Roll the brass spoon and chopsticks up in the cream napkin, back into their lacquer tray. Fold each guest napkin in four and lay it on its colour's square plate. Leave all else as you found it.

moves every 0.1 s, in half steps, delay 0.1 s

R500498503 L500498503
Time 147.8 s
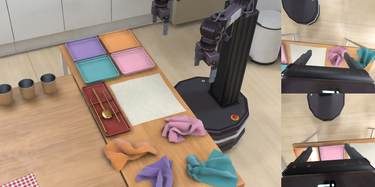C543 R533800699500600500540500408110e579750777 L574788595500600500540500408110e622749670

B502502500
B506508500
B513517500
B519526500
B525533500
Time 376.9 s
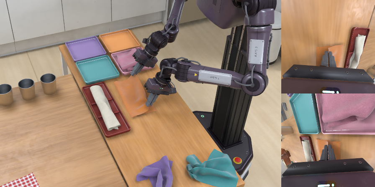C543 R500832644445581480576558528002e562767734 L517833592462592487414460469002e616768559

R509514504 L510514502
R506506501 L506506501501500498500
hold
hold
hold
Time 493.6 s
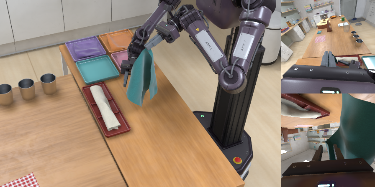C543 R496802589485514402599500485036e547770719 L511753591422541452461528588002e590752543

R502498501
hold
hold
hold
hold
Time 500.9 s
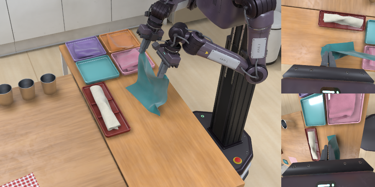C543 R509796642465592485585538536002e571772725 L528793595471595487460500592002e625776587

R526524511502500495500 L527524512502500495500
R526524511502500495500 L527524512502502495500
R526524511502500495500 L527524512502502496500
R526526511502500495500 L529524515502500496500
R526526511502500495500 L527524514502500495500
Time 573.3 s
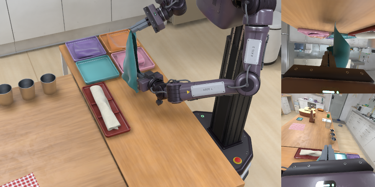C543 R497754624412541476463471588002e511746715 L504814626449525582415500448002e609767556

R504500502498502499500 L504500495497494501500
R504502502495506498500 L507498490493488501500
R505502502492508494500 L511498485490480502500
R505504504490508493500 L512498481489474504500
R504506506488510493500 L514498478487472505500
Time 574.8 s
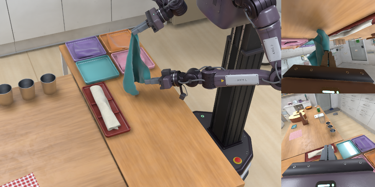C543 R498759627416552485488508599002e516751716 L514811608411536526462472412002e644765564

R505512509480516487500 L516482468487470505500
R505510509480516487500 L516480468487470505500
R505510509481516489500 L515478470486474503500
R504512506481516489500 L514478473483488495500
R504510506480516487500 L513476475480502487500
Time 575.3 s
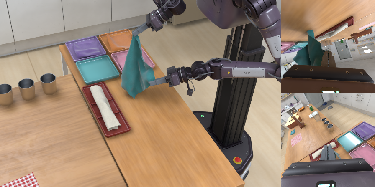C543 R499762629420559487505527596002e518753718 L518806599407536499485460410002e652764572

R504510506478518486500e511504514 L512476477478508481500
R503510508477518488500 L511476479478508481500
R505510509479518489500 L513474480478510481500
R505510509479518489500 L512470481478510481500
R505510509478518486500 L512468481477508483500
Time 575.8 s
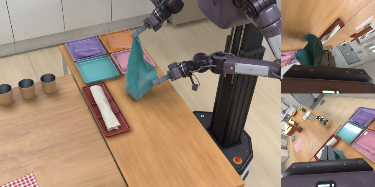C543 R499766631426566488525544586002e522754721 L521799592414551497471446421002e653760565

R505510509480516487500 L512468481479508484500
R505510509479516489500 L510468482479508482500
R503512508479518489500 L507468484478510481500
R502512510480518487500 L504464486478510481500
R503512508478518486500 L503462488478508481500
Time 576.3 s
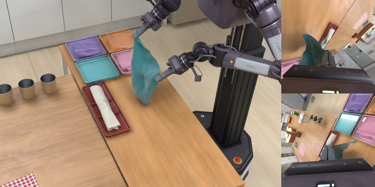C543 R500769633431571486542555572002e526756726 L523791587422562493456438435002e650758559

R503510508477518488500 L503462493478508481500
R505510509479518489500 L502462495478510481500
R505510509479516489500 L502462495478510481500
R503510508479516489500 L502464495478508481500
R505510509480518487500 L503464497480508480500e443514490
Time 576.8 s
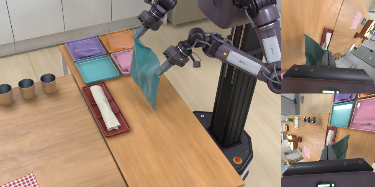C543 R501772635439576480561562549002e533758730 L524780584434573483439435455002e638760552

R505510509480518487500 L503464499480508480500e449522511
R505508509484514491500 L504468502482506486500e458518510
R504504506489510495500 L503476499489506491500e469512506
R501502503495504498500 L503488499495504496500e484510506
R502500501 L502496501498500499500e494504504
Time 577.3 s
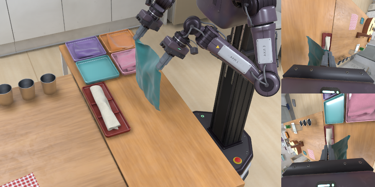C543 R501775636443579477572562531002e540760734 L524772584443579476428438469002e625763551

Le497500501
hold
hold
hold
hold
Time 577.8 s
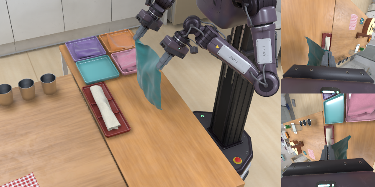C543 R501775636443579476572562531002e541761734 L524772584443579475428438469002e625763551

hold
hold
hold
hold
hold
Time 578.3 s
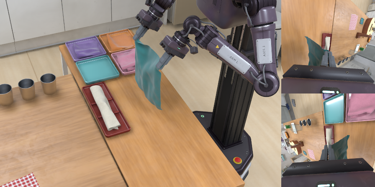C543 R501775636443579476572562531002e541761734 L524772584443579475428438469002e625763551

hold
hold
hold
hold
hold
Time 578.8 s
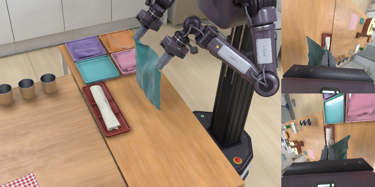C543 R501775636443579476572562531002e541761734 L524772584443579475428438469002e625763551

hold
hold
hold
R509508504501500494500 L509508504502500495500
R516518507503500488500 L519518506505502489500
R526526511506500485500 L527530508505500485500
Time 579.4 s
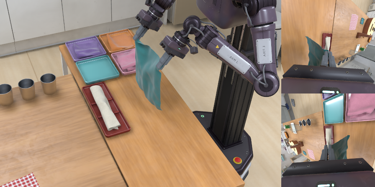C543 R502775637445580477574560531002e543762734 L525773584445580476427440468002e625764552

R529532515507502484500 L529538508506500481500
R523538512507502484500 L523542508507500484500
R512538507506500487500 L513540506506500487500
R497536497503500493500 L497540497501500492500
R482534490 L483538488
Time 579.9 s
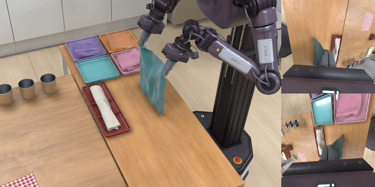C543 R507784639456588481581548534002e553767731 L530782586456588481419452466002e630768561

R471532485 L474534484
R470530485499500502500 L470528485501500503500
R470528485 L469524486
R467526486498500504500 L471526487498500504500
R467526486498500505500 L470526485496500505500
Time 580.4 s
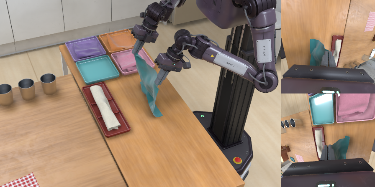C543 R500794635457589482582546534002e555770725 L523792582457589482419454465002e629771568

R467526486498500505500 L467524486498500505500
R467526486498500504500 L467524486
R467524486498500504500 L466526487498500504500
R469524486498500505500 L467526486498500505500
R470526485498500505500 L468524484498500505500
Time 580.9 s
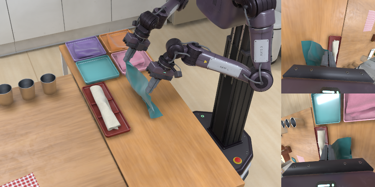C543 R490801631454587481580550534002e555772720 L514800578454587480420450466002e625773571

R470528485498500505500 L467524486498500505500
R470526485e502508475 L467526486
R476520490498498504500e506508476 L474520489498500504500
R485512494 L485512494
L495504498
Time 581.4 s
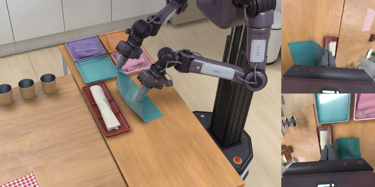C543 R481809627451584479578554533002e555773715 L504807573451584478423446467002e620774573

hold
hold
R502500501
hold
hold
hold
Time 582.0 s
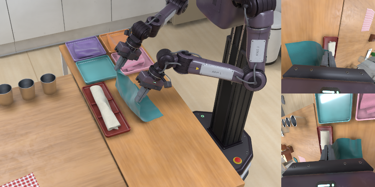C543 R480810627450584479577554533002e555774714 L503808573450584478423446467002e619774573

L503498499
hold
hold
L502500501
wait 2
R503506499 L512504503499500502500
R504514495499496502500 L521510503499498502500e519498497
